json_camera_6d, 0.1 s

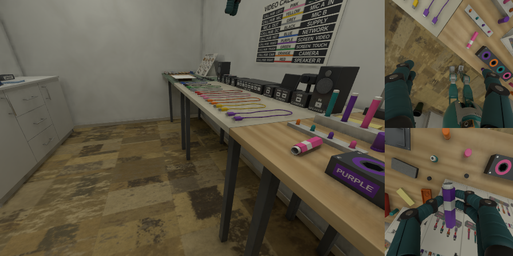R 501 51 -117, 5 95 30, -53 -23 82, 19, tips 0 -18 145, 12 17 146, -12 17 146. L 145 -249 304, 0 91 41, 79 25 -56, 126, tips 0 75 145, 12 -74 147, -12 -74 147. Base. Head 38 24. Camera 207, 0 -91 -40
{"right": {"position": [0.501, 0.051, -0.117], "rotation": [-0.849, 0.204, -0.487, -0.526, -0.233, 0.818], "gripper": 0.019, "thumb": [0.000, -0.018, 0.145], "index": [0.012, 0.017, 0.146], "middle": [-0.012, 0.017, 0.146]}, "left": {"position": [0.145, -0.249, 0.304], "rotation": [0.615, -0.321, 0.720, 0.788, 0.248, -0.563], "gripper": 0.126, "thumb": [0.000, 0.075, 0.145], "index": [0.012, -0.074, 0.147], "middle": [-0.012, -0.074, 0.147]}, "base": [0.000, 0.000, 0.000], "head": [0.663, 0.416]}

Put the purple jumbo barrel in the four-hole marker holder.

{"right": {"position": [0.501, 0.052, -0.117], "rotation": [-0.849, 0.204, -0.488, -0.526, -0.233, 0.818], "gripper": 0.004, "thumb": [0.000, -0.012, 0.142], "index": [0.012, 0.011, 0.144], "middle": [-0.012, 0.011, 0.144]}, "left": {"position": [0.146, -0.249, 0.304], "rotation": [0.616, -0.321, 0.720, 0.788, 0.248, -0.563], "gripper": 0.126, "thumb": [0.000, 0.075, 0.145], "index": [0.012, -0.074, 0.147], "middle": [-0.012, -0.074, 0.147]}, "base": [0.005, 0.018, 0.002], "head": [0.662, 0.414]}
